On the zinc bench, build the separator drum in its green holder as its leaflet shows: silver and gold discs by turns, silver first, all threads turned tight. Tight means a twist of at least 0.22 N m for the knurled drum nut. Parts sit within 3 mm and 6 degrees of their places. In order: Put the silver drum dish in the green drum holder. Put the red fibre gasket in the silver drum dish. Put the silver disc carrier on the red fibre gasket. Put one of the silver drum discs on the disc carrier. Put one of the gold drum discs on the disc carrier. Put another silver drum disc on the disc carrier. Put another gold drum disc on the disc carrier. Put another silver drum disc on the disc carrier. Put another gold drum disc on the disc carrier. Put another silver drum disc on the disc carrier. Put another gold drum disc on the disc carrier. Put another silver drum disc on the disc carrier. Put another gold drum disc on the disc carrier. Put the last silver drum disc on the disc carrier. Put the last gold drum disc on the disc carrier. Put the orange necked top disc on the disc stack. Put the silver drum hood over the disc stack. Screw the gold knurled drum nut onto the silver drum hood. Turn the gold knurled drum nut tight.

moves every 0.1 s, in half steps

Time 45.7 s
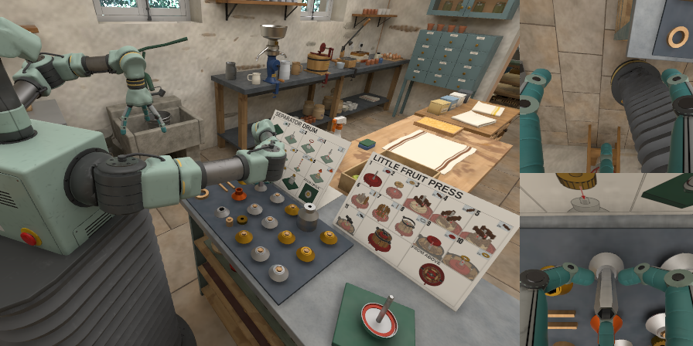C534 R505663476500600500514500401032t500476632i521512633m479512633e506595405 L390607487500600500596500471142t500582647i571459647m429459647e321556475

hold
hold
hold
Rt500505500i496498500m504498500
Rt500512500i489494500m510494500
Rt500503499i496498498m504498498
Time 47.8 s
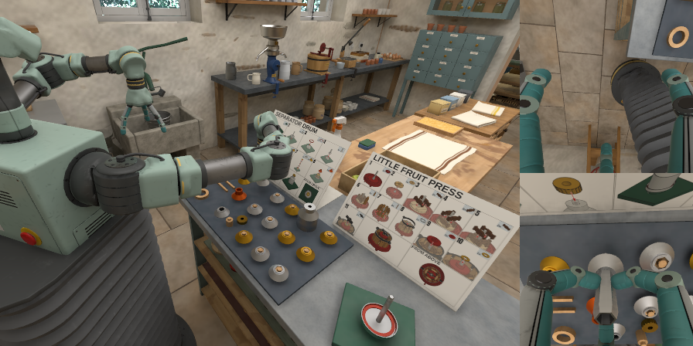C534 R508651470500600501511501401014t500484631i513507631m488507631e509590400 L390607487500600500596500471142t500582647i571459647m429459647e321556475

R555424383498512500500
R560444368498514500500
R564458361498514500500
R565468357500516500500
R567472358500516500500
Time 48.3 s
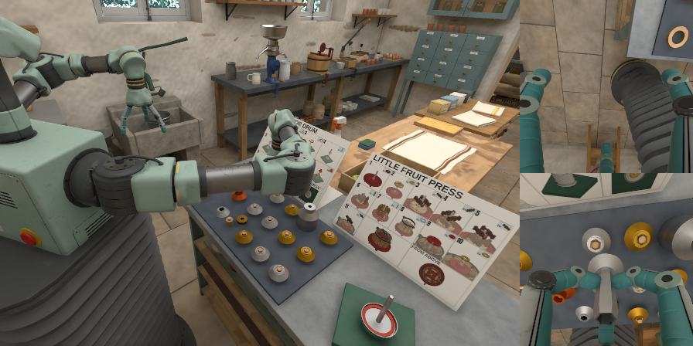C534 R520642445500600501501501400014t500484631i513507631m488507631e519584376 L390607487500600500596500471142t500582647i571459647m429459647e321557475

R567474358500518502500
R565476357498518501500
R565476357498518500500
R565476357498518500500
R567474356500518500500
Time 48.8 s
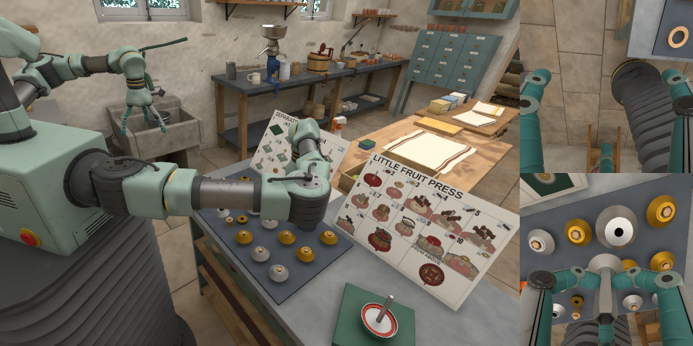C534 R534638417500600500489500401014t500484631i513507631m488507631e521582350 L390607487500600500596500471142t500582647i571459647m429459647e321557475

R567474356500518500500
R567474356500518500500
R567476358498518500500
R567476358498518500500
R567476358498518500500
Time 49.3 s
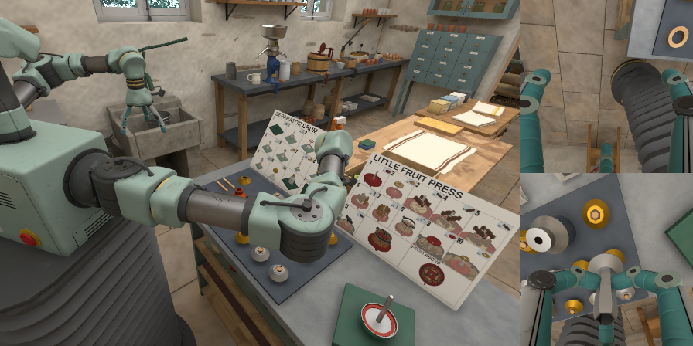C534 R547634389500600500477500403014t500484631i513507631m488507631e517581327 L390607487500600500596500471142t500582647i571459647m429459647e321557475

R567474358500518500500
R567476356500518500500
R567476356500516500500
R567476356499516498500e475494449
R565474357499514498500
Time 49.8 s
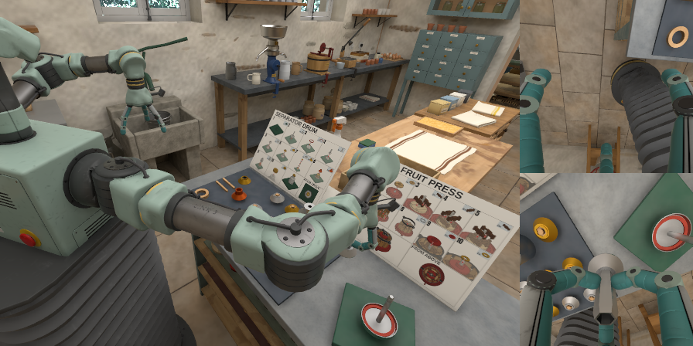C534 R559630364500600500467500406014t500484631i513507631m488507631e511578313 L390607487500600500596500471142t500582647i571459647m429459647e321557475

R565474357499514498500
R564476359498512500500
R563476365500512500500
R552480385
R540482409500506498500
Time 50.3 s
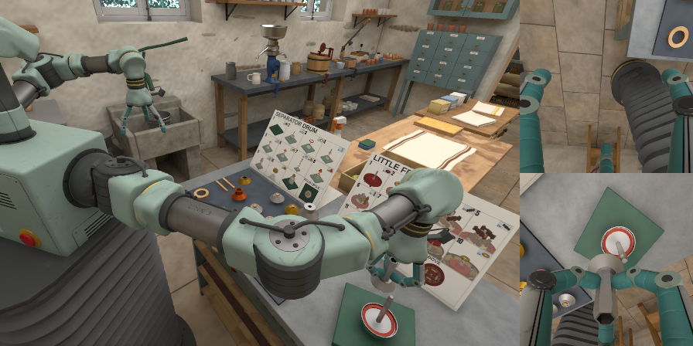C534 R573626336500600501459500409014t500484631i513507631m488507631e508575309 L390607487500600500596500471142t500582647i571459647m429459647e321557475

R524488442
hold
hold
R499494496498500500500
hold
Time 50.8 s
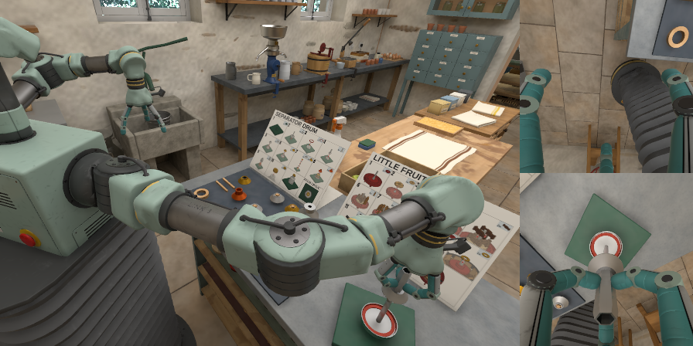C534 R575625331500600500458500409014t500484631i513507631m488507631e508574309 L390607487500600500596500471142t500582647i571459647m429459647e321557475

hold
R496496499
R496500499
R494518501e500518500
R494536501500502500500
R494552499
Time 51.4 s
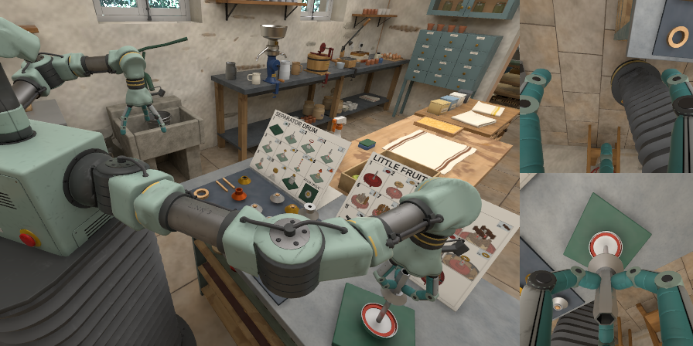C534 R575627331500600500458500409014t500484631i513507631m488507631e508576309 L390607487500600500596500471142t500582647i571459647m429459647e321557475

R496558499
R496570499
R496584499
R496596499e503540505 Le506502501
R496598499e502540507
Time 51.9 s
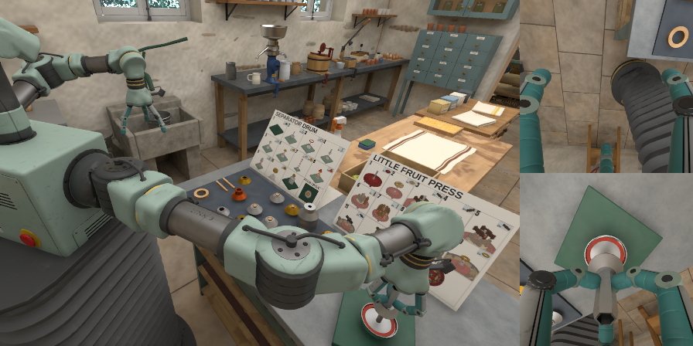C534 R575642331500600499458499409014t500484631i513507631m488507631e508581308 L390607487500600500596500471142t500582647i571459647m429459647e321557475

R496582499e506536510
R496560499
R496532499
R496514499
hold
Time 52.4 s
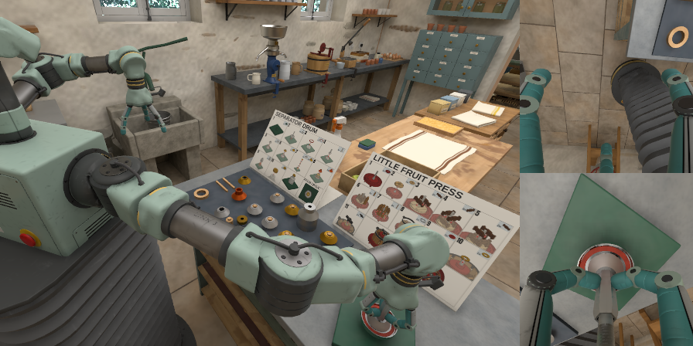C534 R575655331500600499458499409014t500484631i513507631m488507631e508586309 L390607487500600500596500471142t500582647i571459647m429459647e321557475

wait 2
Rt500506497i491495494m509496494
R496494499t500502499i497498498m503498498
Rt500499500i501500500m499500500
R496488499t500498500i502501500m498501500
R496468499t500497500i503502500m497502500
R498442500t500496500i503502500m496502500
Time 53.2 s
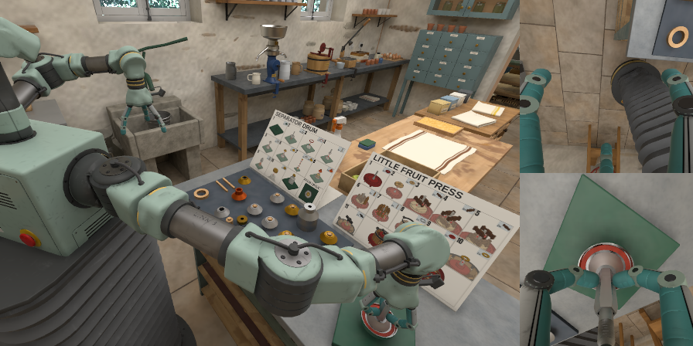C534 R575653331500600500458500409019t500481632i515509632m485508632e508586309 L390607487500600500596500471142t500582647i571459647m429459647e321557475

R499406498t500493500i507504500m493504500
R492380500m494504501e500462500
R468380515
R438400535
R407444554t500500501
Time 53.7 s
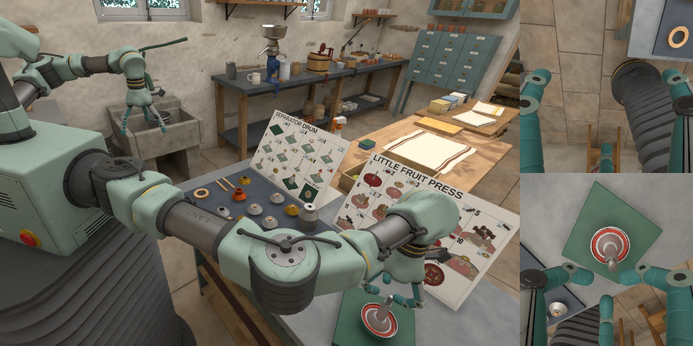C534 R570633334500600500458500409034t500475632i522512632m479512632e506579305 L390607487500600500596500471142t500582647i571459647m429459647e321557475

R385486567e466510451
R373520575e469528456
R368542578502500500500i500500501e473540465 Le506502501
R368550579e481542477
R368554579e484542482
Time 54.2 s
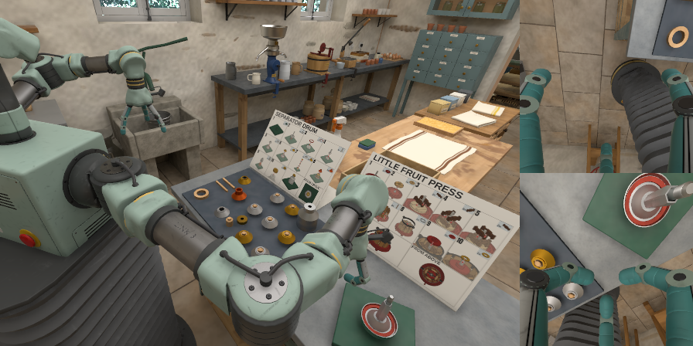C534 R547638349501600499458500409034t500475633i522513633m479513632e500583297 L390607487500600500596500471142t500582647i571459647m429459647e321557475

R368558578e493540494
R369560576e499544504
R373562575503498503500e505540512
R382564571e511540521
R405564555
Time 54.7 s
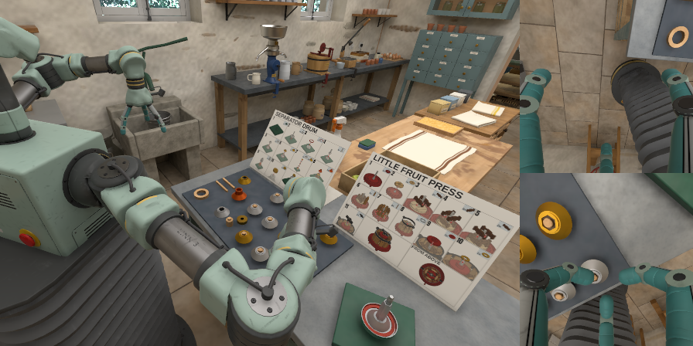C534 R523650364501600500458500409034t500475633i522512633m479513632e499591297 L390607487500600500596500471142t500582647i571459647m429459647e321557475

R431558539
R458538521
R479520509
hold
hold
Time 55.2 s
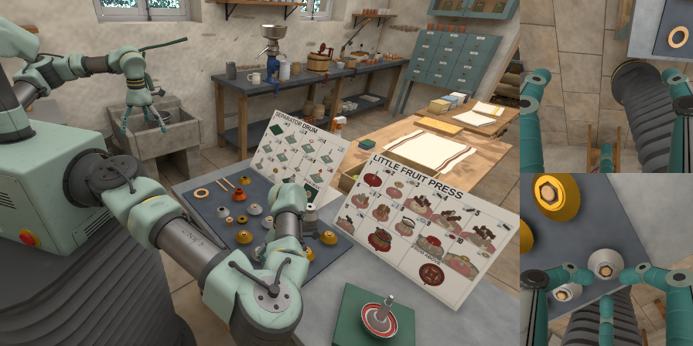C534 R517657368500600501458501409034t500475633i522512633m479513632e500594299 L390607487500600500596500471142t500582647i571459647m429459647e321557475

hold
hold
R496516499
R496534499498500500500
R496544499
R498540500e504514507
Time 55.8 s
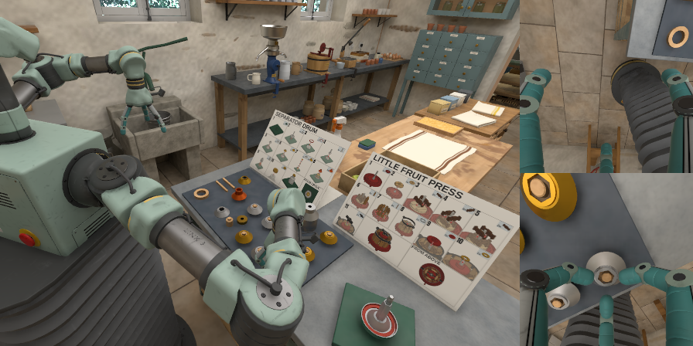C534 R516662368500600500458500409034t500475633i522512633m479513632e501595299 L390607487500600500596500471142t500582647i571459647m429459647e321557475

R499526498
hold
hold
hold
hold
Rt500509500i492496500m507496500
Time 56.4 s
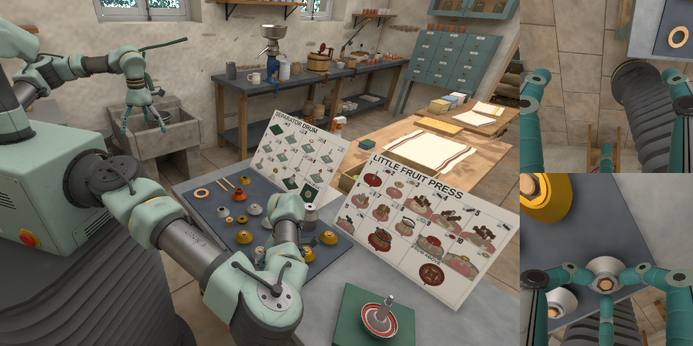C534 R516665368500600500458500409034t500475633i522512633m479513632e501596299 L390607487500600500596500471142t500582647i571459647m429459647e321557475

R498496500t500501499i498499499m501499499
Rt500503498i495497497m505497498
R498496500m504497496
R498494500t500503499i495497498m504497498
Ri496498498
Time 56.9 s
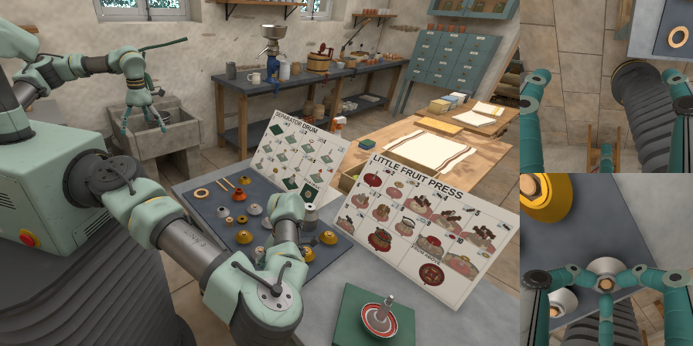C534 R516665368500600500458500409026t500479631i518510631m482510631e501596300 L390607487500600500596500471142t500582647i571459647m429459647e321557475

R498494500t500502500
R496492499t500503499i496498498m504498499
Rt500504498m505498498
R497488497t500505498i494497498m506497497
R499474498i493496497m507496496
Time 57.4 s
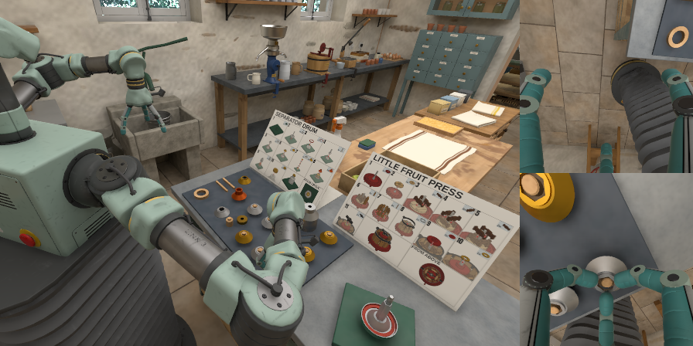C534 R516664368500600500458500409022t500480632i517509631m484510631e501596299 L390607487500600500596500471142t500582647i571459647m429459647e321557475

R501452496t500506497i493496496
R513426491500504500500i492495495m508495495
R527406480500506500500t500507496i491495494m509495494e496474489
R554404464500510500500m510494494e493474486
R576410450500512500500e492472484
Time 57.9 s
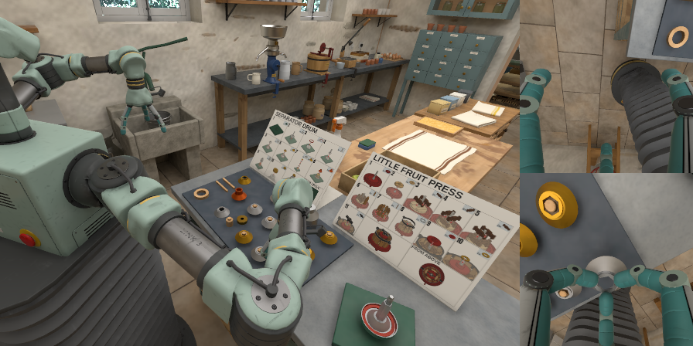C534 R520651365500600500456500410022t500481632i516509632m483509632e500592298 L390607487500600500596500471142t500582647i571459647m429459647e321557475

R593424440500514500500e495468488
R602434434500514500500e498470493
R607442431500516498500e504466501
R611446430500516498500e507468506 Le502494499
R612450428499516498500e513468513
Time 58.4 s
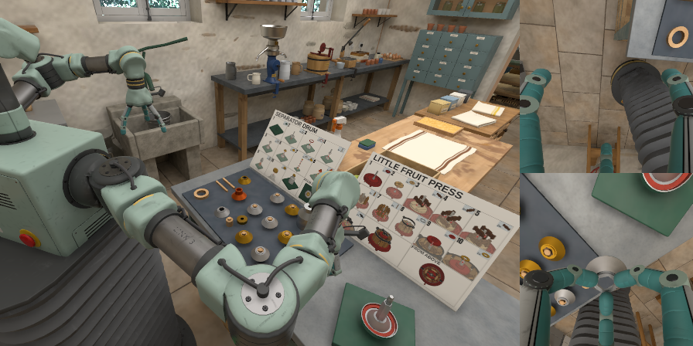C534 R540638353500600501447500415022t500480632i516509632m484509632e499586296 L390607487500600500596500471142t500582647i571459647m429459647e321557475

R612452428499516498500e521470524
R612454426498516500500
R612458426500516498500
R612464428500514498500
R605472431500512498500
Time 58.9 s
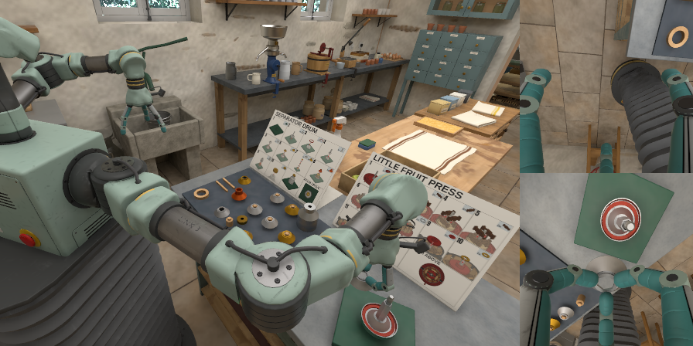C534 R563630339500600501439501421022t500480632i516509632m484509632e503580301 L390607487500600500596500471142t500582647i571459647m429459647e321556475

R586488442499508498500
R562504457499506498500e527500543
R535508475e518508529
R515506487
hold
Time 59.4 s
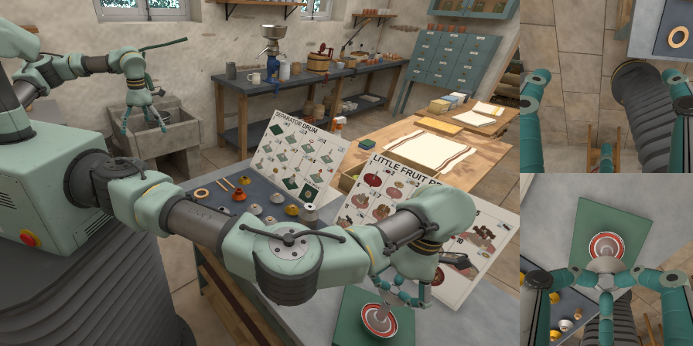C534 R575630331500600501435501424022t500480632i516509632m484509632e508578308 L390607487500600500596500471142t500582647i571459647m429459647e321556475

hold
hold
hold
R498516500500498500500
R500536500
R500558500
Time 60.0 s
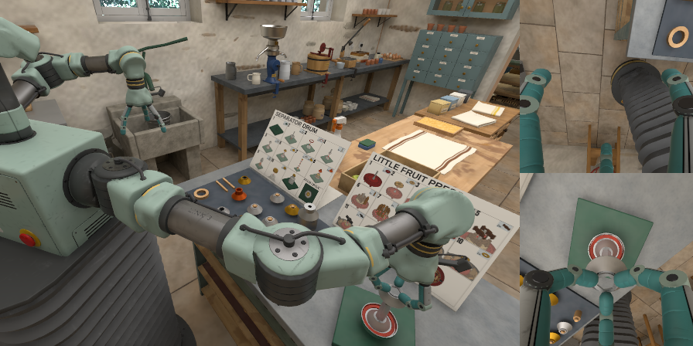C534 R575632331501600500436501423022t500480632i516509632m484509632e508579308 L390607487500600500596500471142t500582647i571459647m429459647e321556475

R498570500500498500500
R498576500
R496576499e504534507
R497578497
R496578499
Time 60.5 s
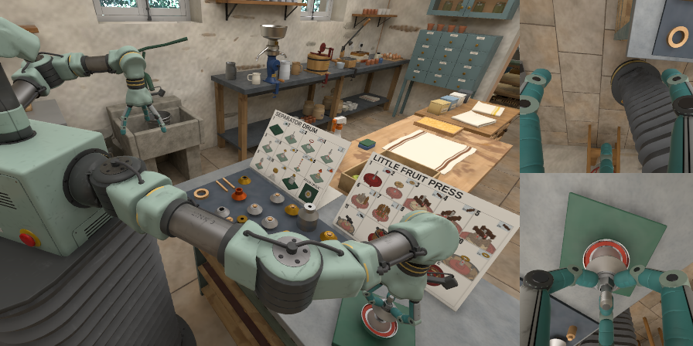C534 R575647331500600500436500423022t500481632i516509632m484509632e508585308 L390607487500600500596500471142t500582647i571459647m429459647e321556475

R499568498
R498550500
R498528500
hold
hold
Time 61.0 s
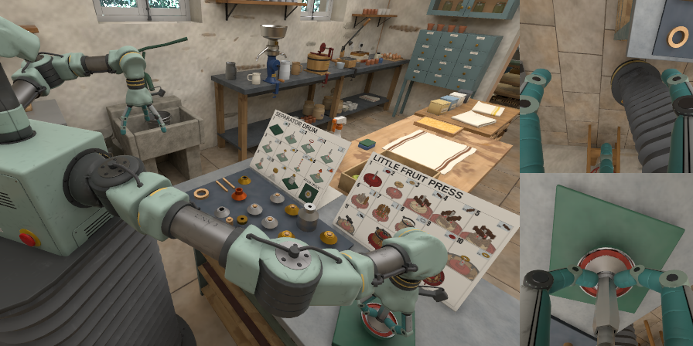C534 R576657331500600500436500423022t500481632i516509632m484509632e508588309 L390607487500600500596500471142t500582647i571459647m429459647e321556475

hold
hold
Rt500504498i495498498m506497497
Rt500499500i499500500m501500500
R497494497t500498500i501501500m499501500
R497488497t500497500i503501500m497501500
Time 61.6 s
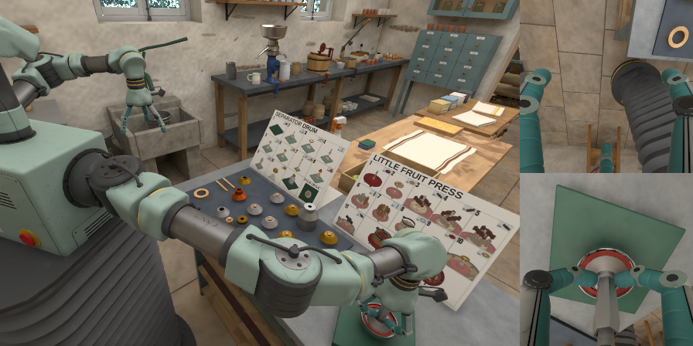C534 R576657331501600500436501423023t500479632i516510632m483510632e508588309 L390607487500600500596500471142t500582647i571459647m429459647e321556475

R497472497t500496500i504502500m496502500
R496450499t500496500i504502500m496502500
R496418499e500476498
R496390501500502500500e500466498
R492374506500504500500e502462500
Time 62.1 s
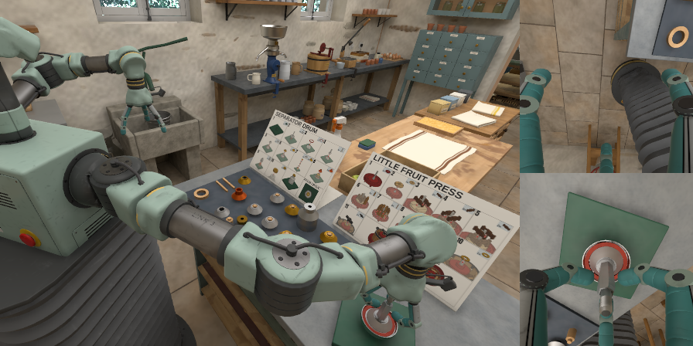C534 R576645331501600500436501423032t500475632i521512632m479512632e508585308 L390607487500600500596500471142t500582647i571459647m429459647e321556475

R483372519
R464404549500504500500
R442444579500504500500
R426486602500506500500
R420512610500506500500e502518500
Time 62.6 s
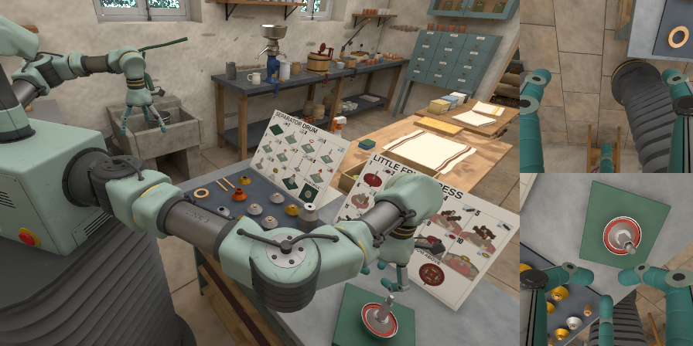C534 R567631343501600500434501425033t500475632i521512632m479512632e507580306 L390607487500600500596500471142t500582647i571459647m429459647e321556475

R417530614500506502500e507526512 Le506502499
R418538612501506502500e510530519
R420542612
R420544612502506500500
R420550610
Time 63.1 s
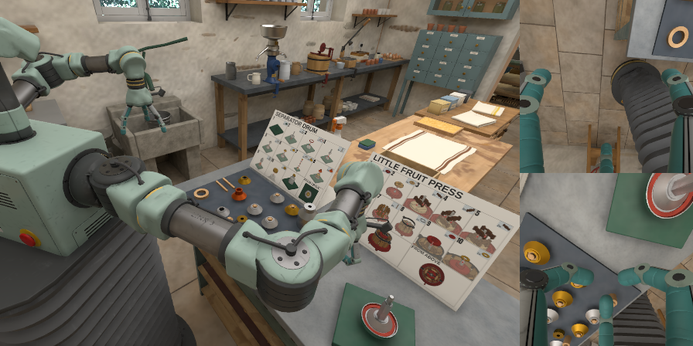C534 R553640366501600500431501428033t500475632i521512632m479512632e508584309 L390607487500600500596500471142t500582647i571459647m429459647e321556475

R421554607502506500500
R427564598
R436572588
R452572565
R468562540502502500500
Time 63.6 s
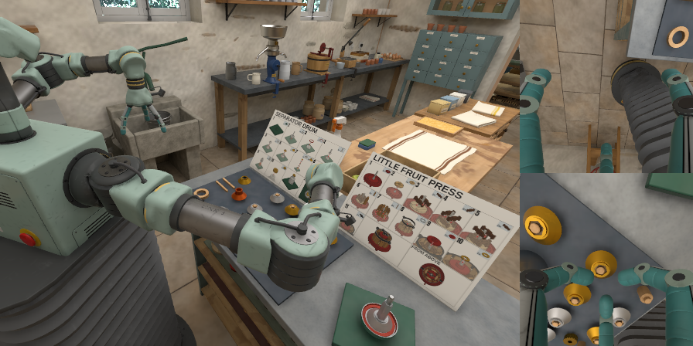C534 R541652383501600500429500429033t500475632i521512632m479512632e513585318 L390607487500600500596500471142t500582647i571459647m429459647e321556475

R481540518
R490520506
hold
R496500499500500500500
hold
hold
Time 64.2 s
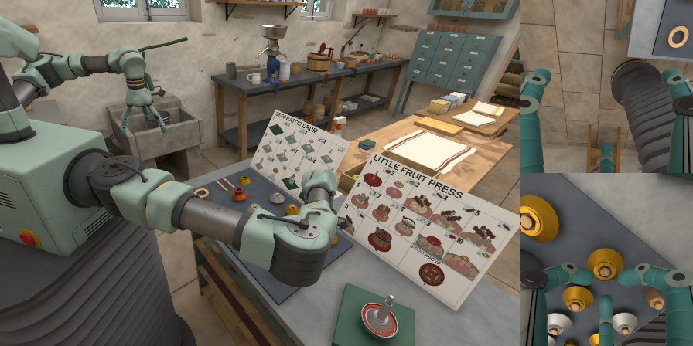C534 R539657385500600500429501430033t500475632i521512632m479512632e514585320 L390607487500600500596500471142t500582647i571459647m429459647e321556475

R498514500
R500532500500502500500e505508515
R498542500
R498540500
R498526500
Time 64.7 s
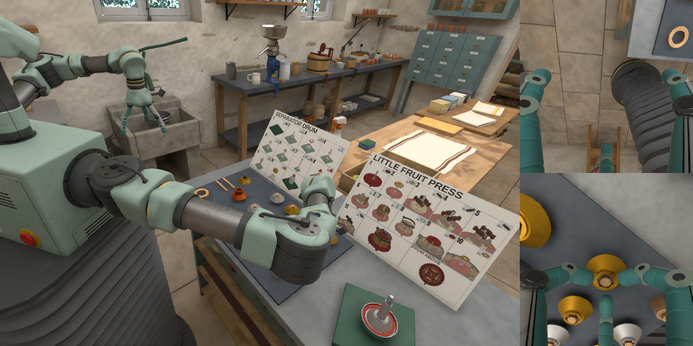C534 R539664385500600500428500430033t500475632i521512632m479512632e514586321 L390607487500600500596500471142t500582647i571459647m429459647e321556475

hold
hold
hold
hold
Rt500509500i493496500m507496500
R498494500t500502500i499500500m501500500
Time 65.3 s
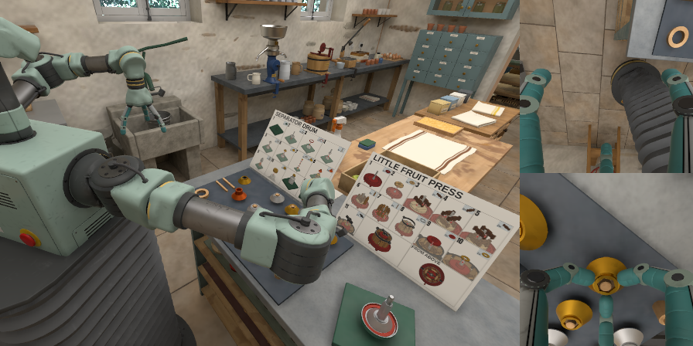C534 R540665385500600500428500430030t500477633i520512633m480512633e515587322 L390607487500600500596500471142t500582647i571459647m429459647e321556475

Rt500504498i496498498m504498498
R497496497
R496494499t500504499i496497498m504497498
Rt500502500
R498492500t500502500
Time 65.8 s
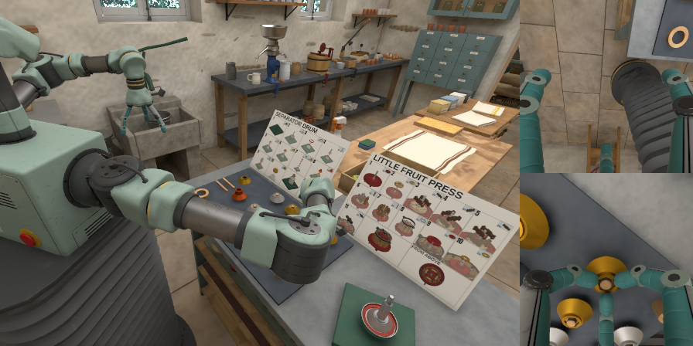C534 R539664385500600500428500430023t500480632i517510631m483509631e514586321 L390607487500600500596500471142t500582647i571459647m429459647e321556475

Ri497499499m503499499
R499492498t500503499i496498499m504498499
R499488498t500504498i495498498m505498498
R497470497t500505498i494497497m506497497
R499448496i493496496
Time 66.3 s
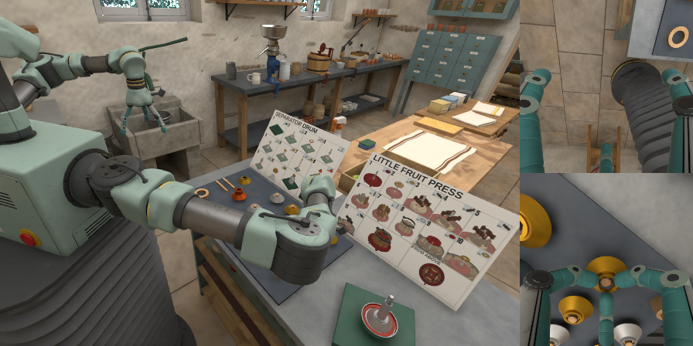C534 R540662385500600500428500430022t500481632i517510632m483510632e514586321 L390607487500600500596500471142t500582647i571459647m429459647e321556475

R509418481500504500500t500505497m507496496
R522398460500510500500t500506496i492495495m508495495
R541396432500518500500i491495494
R556406411500522500500t500507496m509495494e480498456
R566420395500526500500i490494494m510494494e479500458
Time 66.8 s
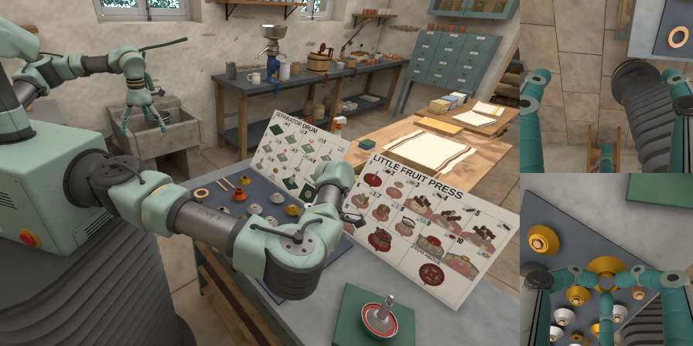C534 R546645375500600501422501437022t500481632i517510632m483510632e511586314 L390607487500600500596500471142t500582647i571459647m429459647e321556475

R573430386498528500500e480496462
R576438380498530500500e485488470
R576442378498530500500e487486476
R577446376498530500500
R577448376500528500500
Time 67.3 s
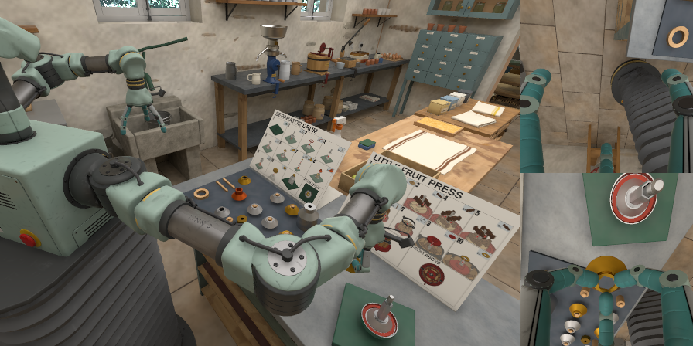C534 R560634355500600500412500452022t500481632i517509632m483509632e507584307 L390607487500600500596500471142t500582647i571459647m429459647e321556475

R577454376500526500500
R573464384500522500500
R560482403498516500500
R544500426499510498500
R525506455
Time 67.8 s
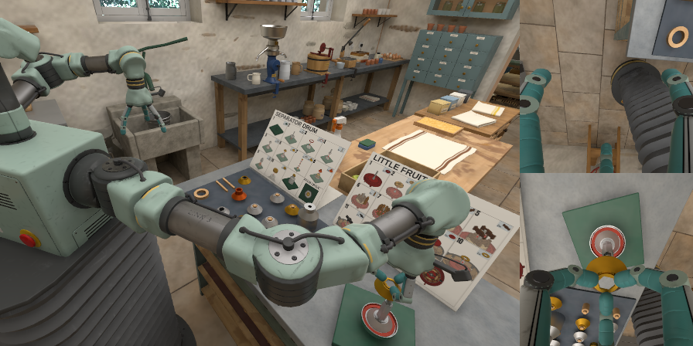C534 R574629333500600500406500465022t500481632i517509632m483509632e508579308 L390607487500600500596500471142t500582647i571459647m429459647e321556475

R512504476499502498500
hold
hold
hold
hold
R500516500
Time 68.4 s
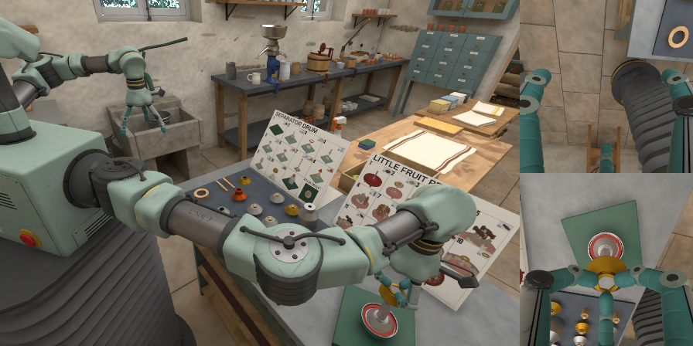C534 R575630331500600500406500466022t500481632i517509632m483509632e508580309 L390607487500600500596500471142t500582647i571459647m429459647e321556475

R500536500500502500500
R500558500e504530507 Le506502501
R500570500e502538507
R498574500
R496574499
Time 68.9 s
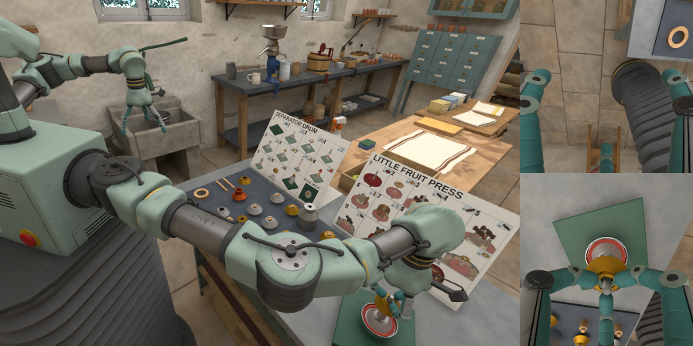C534 R576642331500600500406500466022t500481632i517509632m483509632e508585309 L390607487500600500596500471142t500582647i571459647m429459647e321557475

R496576499
R496576499
R496566499
R496550499
R498528500
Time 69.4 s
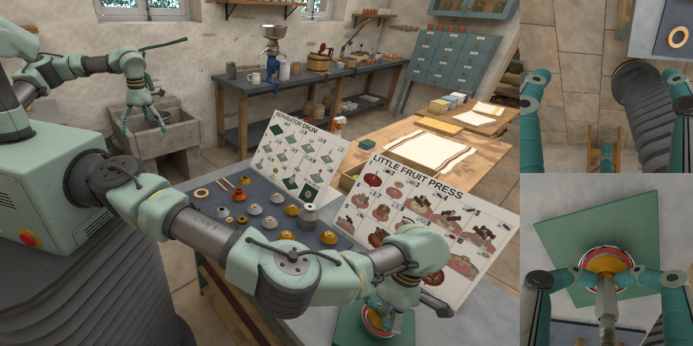C534 R576656331500600500406500466022t500481632i517510632m483509632e508589309 L390607487500600500596500471142t500582647i571459647m429459647e321557475

hold
hold
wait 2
Rt500504498i495497497m505498497
R497494497t500500501i499500500m501500500
Rt500498500i501501500m499501500
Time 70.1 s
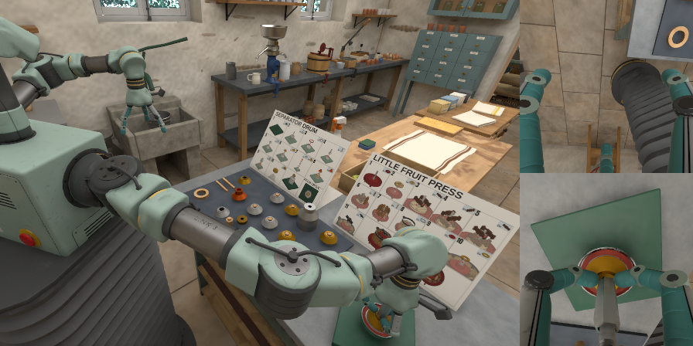C534 R576657331500600500406500466022t500481633i517510632m483510632e508590310 L390607487500600500596500471142t500582647i571459647m429459647e321557475

R497488497t500497500i503501500m497501500
R496472499t500495500i504502500m496502500
R496448499t500496500i504502500m496502500
R496412499500498500500t500497500e504472501
R494386501500496500500e504466501
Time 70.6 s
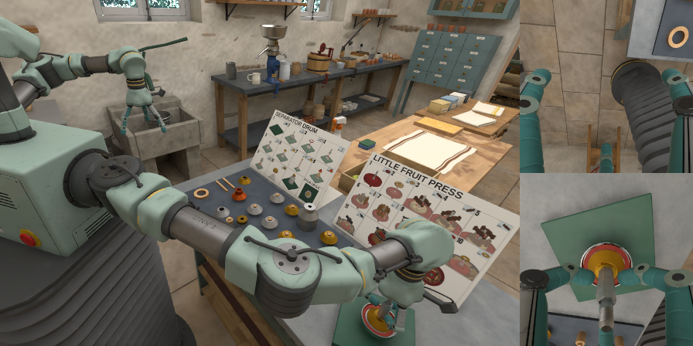C534 R576648331500600500406500466032t500476633i521512632m479512632e508588309 L390607487500600500596500471142t500582647i571459647m429459647e321557475

R476384515500494500500
R454400530500494500500
R424440552500492500500
R401480569500492500500
R386512580500492500500e475524465
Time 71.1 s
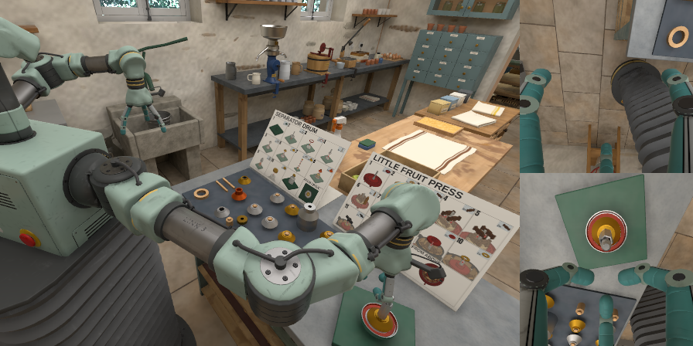C534 R565635339501600500408501462033t500475633i521512632m479512632e505583303 L390607487500600500596500471142t500582647i571459647m429459647e321557475

R379528584502492500500e476534470
R379538584501490502500e484538482
R377542584501490502500e488538489
R379542584501490502500e496534499
R379542584501490502500e502534509
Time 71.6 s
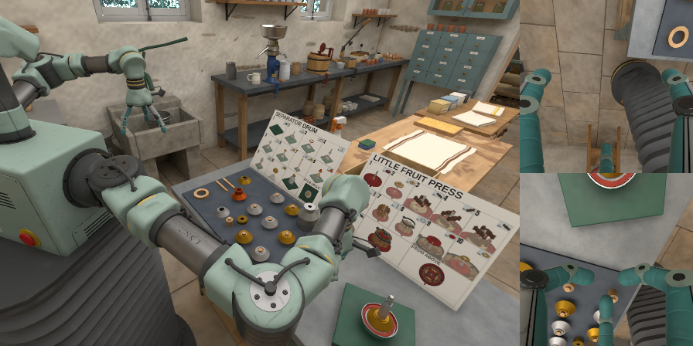C534 R542642356501600500410501456033t500475633i521512632m479512632e501590299 L390607487500600500596500471142t500582647i571459647m429459647e321557475

R379542584502492500500
R379542586502492500500
R379540584502492500500
R379540584501492502500e529520544
R382540583501492502500e535516553
